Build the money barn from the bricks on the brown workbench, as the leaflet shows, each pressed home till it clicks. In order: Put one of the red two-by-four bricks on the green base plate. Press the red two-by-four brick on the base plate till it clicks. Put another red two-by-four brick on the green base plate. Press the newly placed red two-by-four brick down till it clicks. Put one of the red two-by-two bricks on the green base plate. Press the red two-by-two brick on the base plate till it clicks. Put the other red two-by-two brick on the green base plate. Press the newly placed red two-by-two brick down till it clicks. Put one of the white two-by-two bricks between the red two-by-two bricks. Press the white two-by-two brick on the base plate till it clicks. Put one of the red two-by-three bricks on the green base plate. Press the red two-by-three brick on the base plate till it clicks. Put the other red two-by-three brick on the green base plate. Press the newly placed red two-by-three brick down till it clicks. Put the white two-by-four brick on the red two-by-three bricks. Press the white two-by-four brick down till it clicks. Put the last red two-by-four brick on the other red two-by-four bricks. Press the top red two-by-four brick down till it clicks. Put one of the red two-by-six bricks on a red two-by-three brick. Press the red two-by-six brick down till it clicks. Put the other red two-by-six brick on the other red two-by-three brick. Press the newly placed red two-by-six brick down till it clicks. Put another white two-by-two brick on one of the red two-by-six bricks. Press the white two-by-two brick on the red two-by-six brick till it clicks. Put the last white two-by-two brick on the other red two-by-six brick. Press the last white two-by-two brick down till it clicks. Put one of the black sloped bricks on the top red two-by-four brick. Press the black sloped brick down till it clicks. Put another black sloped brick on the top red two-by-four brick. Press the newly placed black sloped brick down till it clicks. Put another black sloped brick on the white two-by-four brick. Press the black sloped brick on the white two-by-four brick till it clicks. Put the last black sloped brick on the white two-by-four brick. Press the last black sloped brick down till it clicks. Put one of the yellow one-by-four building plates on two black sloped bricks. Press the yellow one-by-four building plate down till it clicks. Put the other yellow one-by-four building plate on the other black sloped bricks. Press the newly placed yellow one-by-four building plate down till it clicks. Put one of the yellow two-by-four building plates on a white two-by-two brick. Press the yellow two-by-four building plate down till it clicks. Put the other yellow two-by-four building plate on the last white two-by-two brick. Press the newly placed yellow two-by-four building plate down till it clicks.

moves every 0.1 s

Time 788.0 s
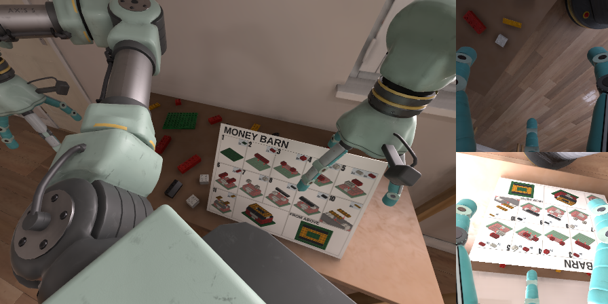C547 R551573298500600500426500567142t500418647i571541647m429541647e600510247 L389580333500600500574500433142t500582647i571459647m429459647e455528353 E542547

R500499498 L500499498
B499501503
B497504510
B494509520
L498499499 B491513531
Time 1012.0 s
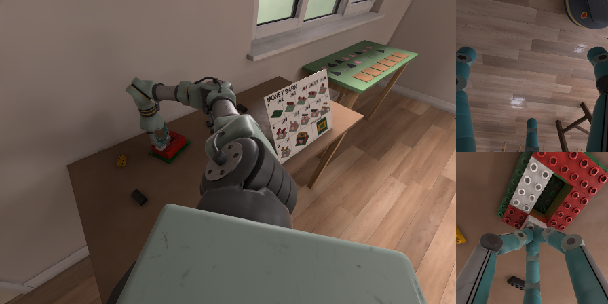C547 R425642393499600501587501451000t500494645i506505645m493505646e491575369 L457581080500600500522500597142t500582647i571459647m429459647e407528129 E422547

R503502499t500504500i498497499m502498499
R503501499t500503501i499498500
Rm502498499
Rt500502499i499498499
Rt500501499
Rt500499498
Rt500499498
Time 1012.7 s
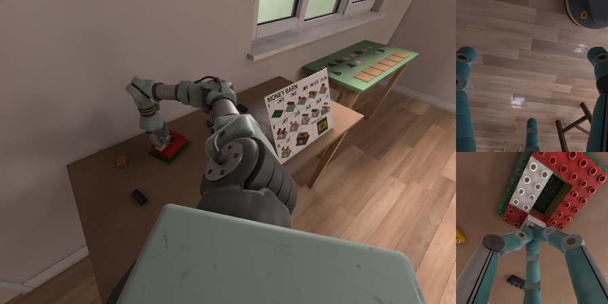C547 R426642392499600500587501451000t500494646i507505646m493505646e492575369 L457581080500600500522500597142t500582647i571459647m429459647e407528128 E422547

R503497499t500489500i507503500m493503500
R504486499500501499500t500484501i517509501m486508501
R512477499500507500500t500480501i525514501m479512501
R525471500500517500500t500483501i517510501
R540473499500529500500i508505500m490506500
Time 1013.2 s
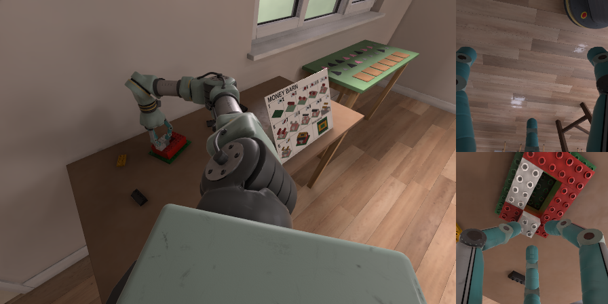C547 R429636392500600500584500445041t500473646i526515647m476514647e496572369 L457581080500600500522500597142t500582647i571459647m429459647e408528127 E422547

R551478499500539500500
R557484498500546500500m499500500
R559488499499550500500
R559491499499551500500
R558493499499552500500
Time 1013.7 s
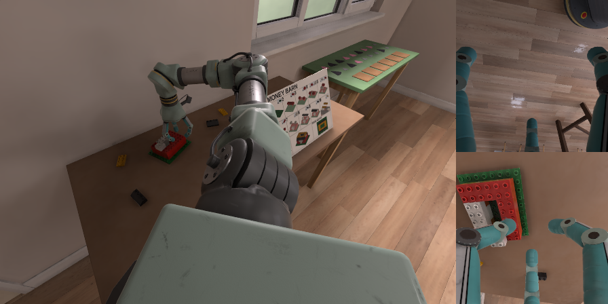C547 R451630391500600500535500406049t500468647i528516646m472516647e517557371 L457581080500600500522500597142t500582647i571459647m429459647e407528127 E422547

R559495498500552500500
R559497498500552500500
R560498498500552500500
R560500498499552500500
R560501498499552500500e532471484
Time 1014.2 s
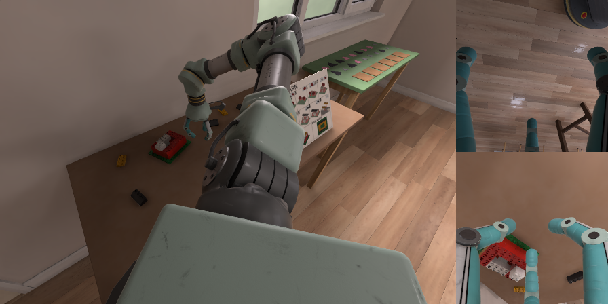C547 R475629391500600500463500407049t500468647i528516646m472516647e532537366 L457581080500600500522500597142t500582647i571459647m429459647e407528128 E422547

R560503498500552500500e532476483
R560505499500551500500e530481483
R559507499500551500500e529484483
R559509499500551500500
R558511498500552500500
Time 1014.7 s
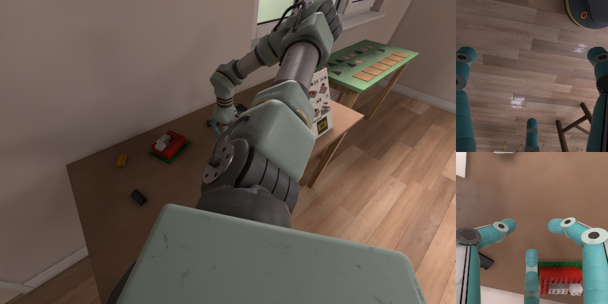C547 R499632390500600500410500457049t500468647i528516646m472516647e544529359 L457581080500600500522500597142t500582647i571459647m429459647e407528128 E422547

R556514498500552500500
R553518499500552500500
R546521499500550500500
R538524499500548500500e509509498
R527523499500542500500e505512501
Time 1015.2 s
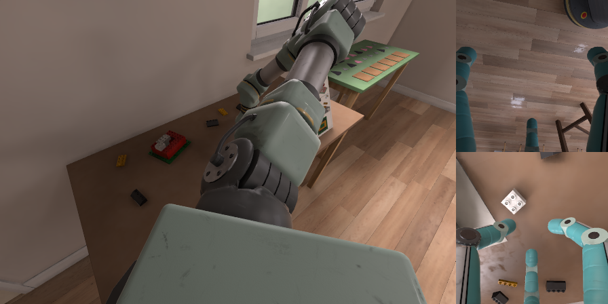C547 R520640390500600500404500528049t500468647i528516646m472516647e551528355 L457581080500600500522500597142t500582647i571459647m429459647e406528128 E422547

R517522499500532500500
R509517499500520500500
hold
R502503500
R501499500500501500500
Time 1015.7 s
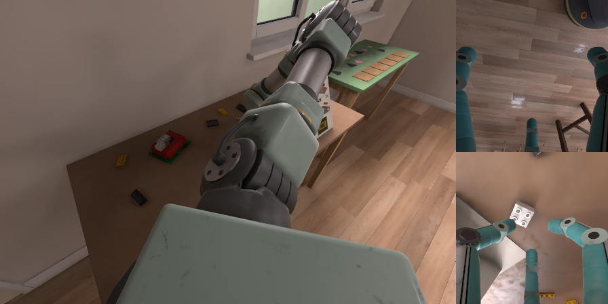C547 R524646389500600500417500556049t500468647i528516646m472516647e551532356 L457581080500600500522500597142t500582647i571459647m429459647e406528128 E422547

hold
R501499499
Rt500487500i492495500m508496500
Rt500482500i493496501m508496501
Rt500482499i493496501m508496500
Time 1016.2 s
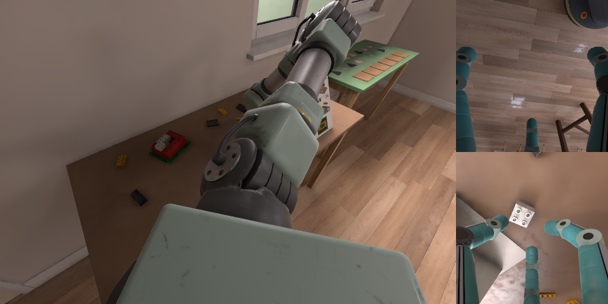C547 R524646389500600500417500556049t500454647i522513647m478513648e551532356 L457581080500600500522500597142t500582647i571459647m429459647e406528128 E422547

Ri492495500m508495500
Rt500496500m506496499
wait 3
Rm501500500
hold
hold
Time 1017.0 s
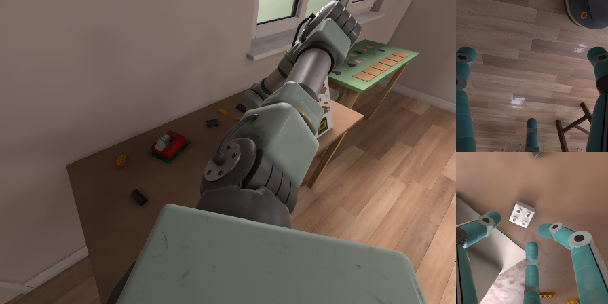C547 R524646389500600500417500556042t500448647i515509647m485509647e551532356 L457581080500600500522500597142t500582647i571459647m429459647e406528128 E422547

R501504498500496500500
R501509497500493500500
R501518497
R501523498500496500500
R501524499
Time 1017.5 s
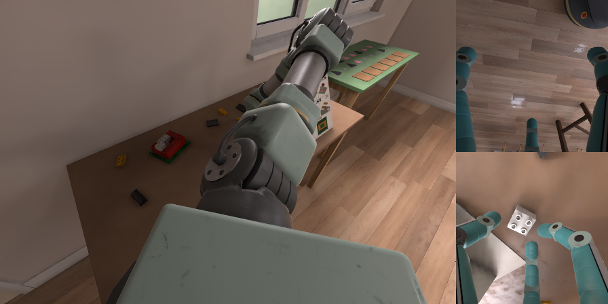C547 R524652389500600500414500550042t500448647i515509647m485509647e550535358 L457581080500600500522500597142t500582647i571459647m429459647e406528128 E422547

R501520500
R501512500
hold
hold
hold
Rt500511500i495497500m505497500
